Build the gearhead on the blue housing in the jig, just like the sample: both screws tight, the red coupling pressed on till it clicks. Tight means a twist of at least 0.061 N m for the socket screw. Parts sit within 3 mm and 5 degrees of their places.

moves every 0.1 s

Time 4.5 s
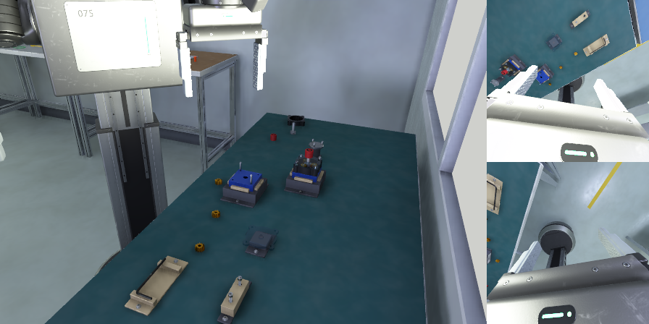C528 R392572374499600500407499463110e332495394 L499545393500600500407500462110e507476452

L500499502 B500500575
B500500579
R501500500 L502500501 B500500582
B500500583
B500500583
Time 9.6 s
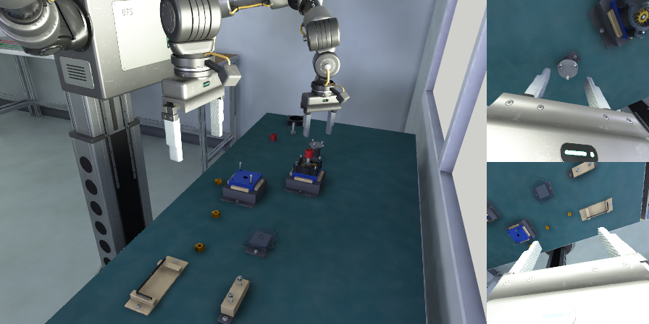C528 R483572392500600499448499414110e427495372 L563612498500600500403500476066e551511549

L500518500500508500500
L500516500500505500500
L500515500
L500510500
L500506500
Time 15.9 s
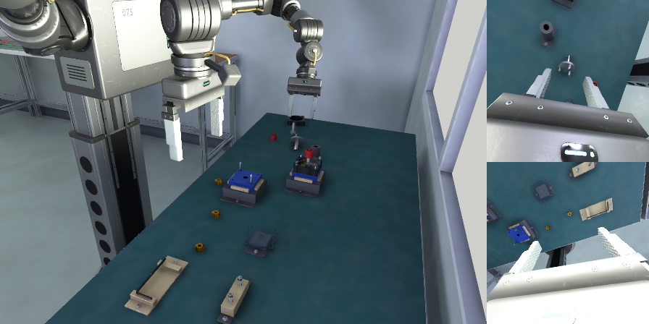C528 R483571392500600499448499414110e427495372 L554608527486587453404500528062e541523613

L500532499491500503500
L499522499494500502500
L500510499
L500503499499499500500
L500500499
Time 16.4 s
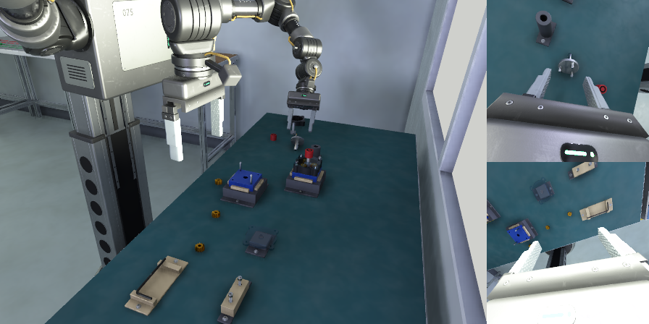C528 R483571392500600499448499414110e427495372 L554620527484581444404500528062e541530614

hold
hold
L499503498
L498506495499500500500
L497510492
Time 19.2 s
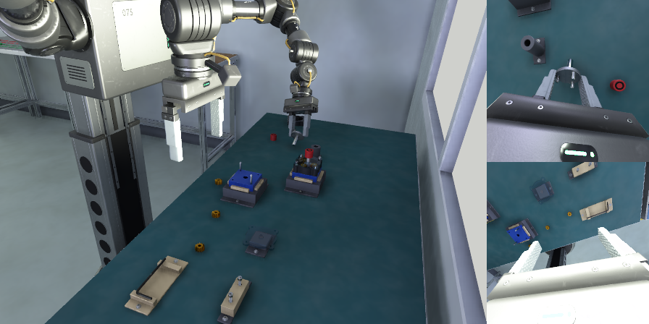C528 R483572392499600499448499414110e427495372 L553623521492584446430534563044e543531610

Re500499500 L502495501501538469500e500497501
L502494501502538469500
L502494501503538470500
L501494500503539470500
L501494500505539470500
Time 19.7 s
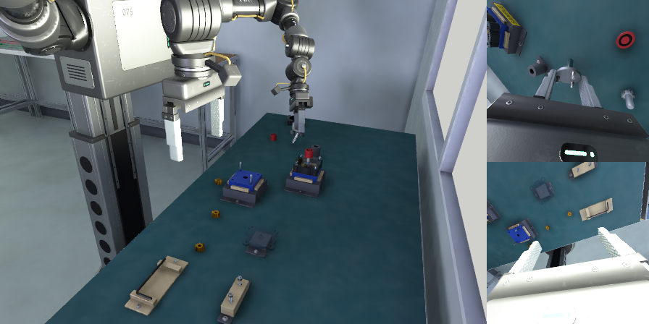C528 R483571392500600499448499414110e427495372 L554620522503587451503549587044e543529610

L501495501506539470500
L502494501507539471500e501499499
L502494501508539472500
L501494501509538473500
L502495500509535475500
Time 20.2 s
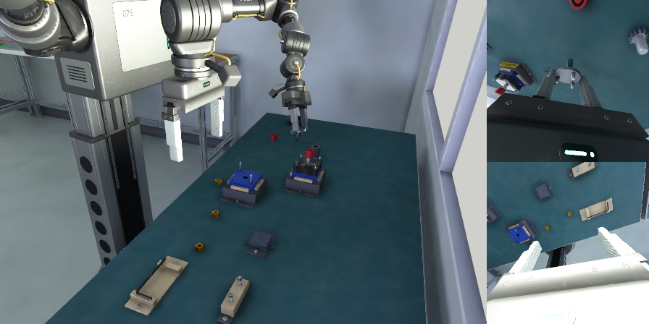C528 R483571392499600499448499414110e427495372 L555618522515588455573520565044e544527609

L501496500507527482500
L501497500505518488500
L500498500503509494500
hold
L500500500500501500500
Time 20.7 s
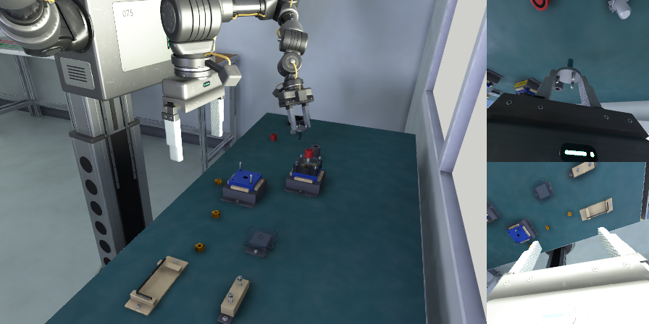C528 R483572392500600499448499414110e427495372 L555616522520588458591500542044e544526607

hold
hold
hold
L499496500
L499492500
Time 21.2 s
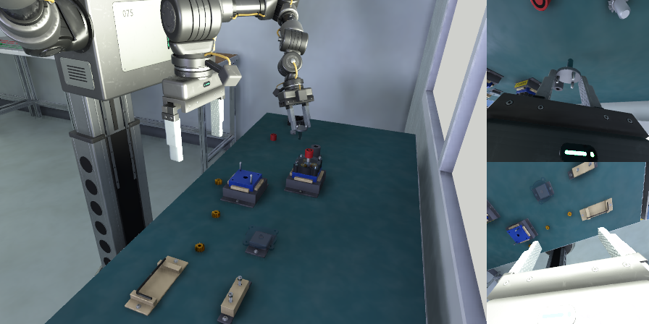C528 R483572392499600499448499414110e427495372 L555616522519588457591500542044e544526608

L498485497
L495481492e503486493
L489480482e508484481
L483483473e512485469
L476490463500499499500e517488453
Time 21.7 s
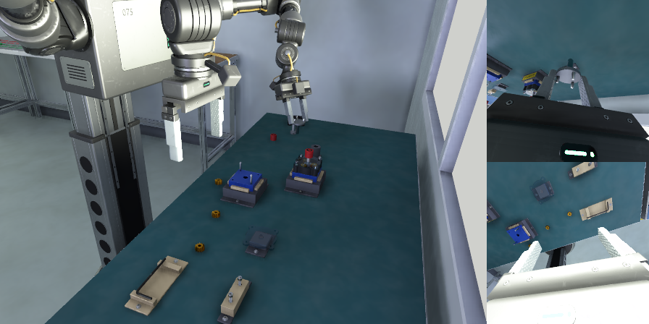C528 R483572392499600499448499414110e427495372 L550608515519588457591500542044e546521602

L471493455
L468496450500499500500
L468497450
L468497451
L468496451e500488424
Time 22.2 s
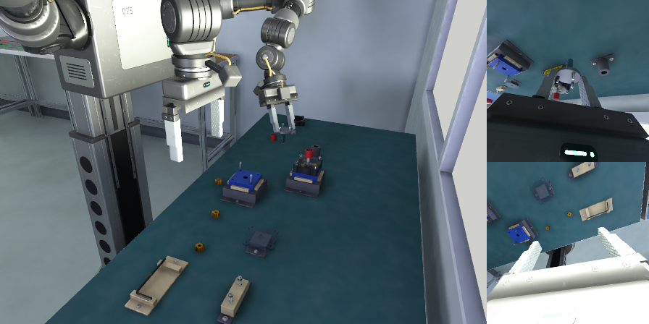C528 R483572392499600499448499414110e427494372 L535606491520588458590500543044e553516570

L468496451500499500500e493486422
L468495451e487487424
L468496451e483491428
L468497451e479493432
L469498451500499500500e475495436
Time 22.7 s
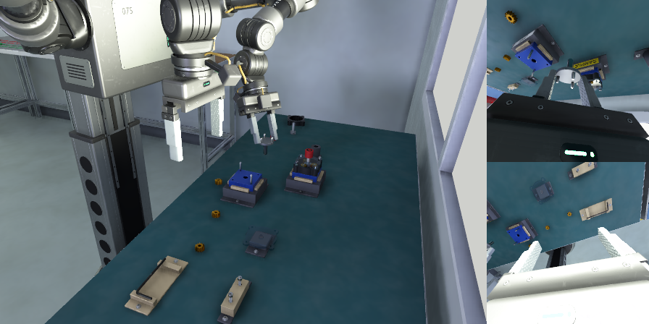C528 R483572392500600499448499414110e427494372 L520605467521588458590500544044e547511534

L470498452e472497442
L471499454e472499449
L474502461
L481506472
L488509482
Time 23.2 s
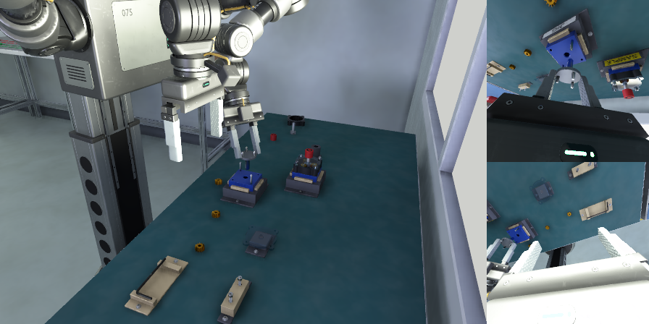C528 R483572392500600499448499414110e427495372 L508606449521589459589500545044e535511511

L495510492
L498508498
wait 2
L500500500
hold
L500500500500499500500
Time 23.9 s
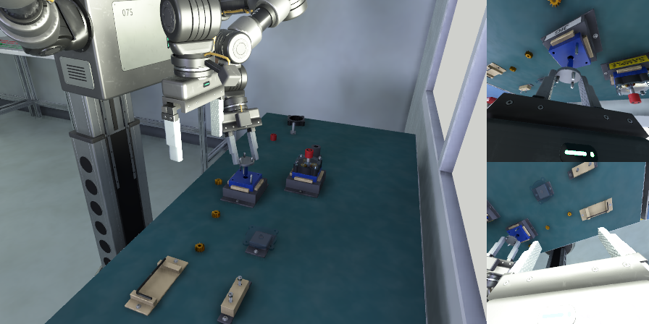C528 R483572392500600499448499414110e427495372 L507609447521588458589500545044e534515509

hold
hold
hold
L500500501500501500500
L501502501500502500500
L501503501500502500500
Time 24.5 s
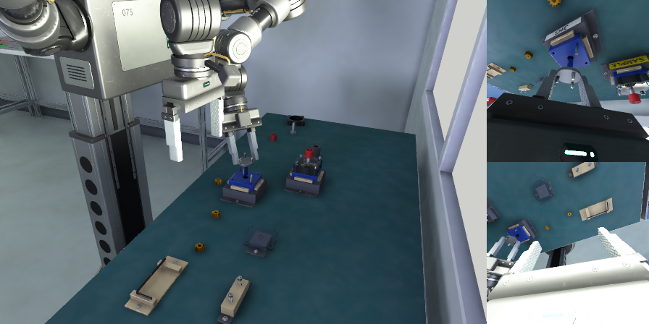C528 R483572392500600499448499414110e427495372 L507609447521588458590500545044e534515509

L501503500
L500503500
L499503500
L499503500
hold
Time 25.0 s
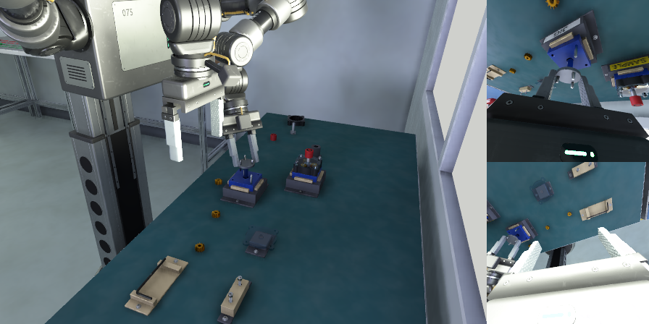C528 R483572392500600499448499414110e427495372 L507611447520588458590500544044e534516509

L500503501
L500504501
L500505500
L500506501
L500506501
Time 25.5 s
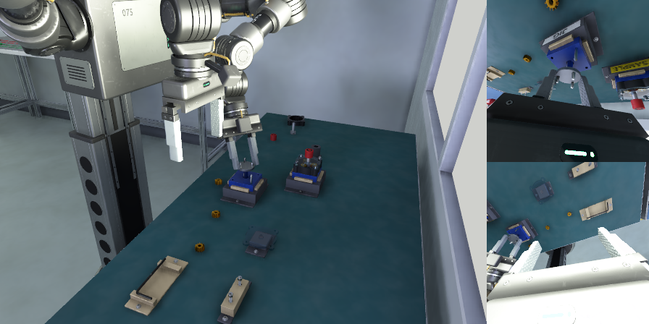C528 R483572392500600499448499414110e427495372 L507613447520588458590500544044e534518509

L500506501
L500505500
L500505500
L500505500
L500506501
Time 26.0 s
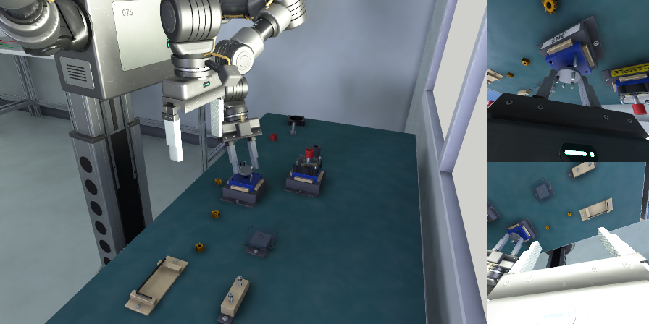C528 R483572392500600499448499414110e427495372 L507615447520588458590500544044e534521509

L500506501
L500506501
L500506500
L500506500
L500504500
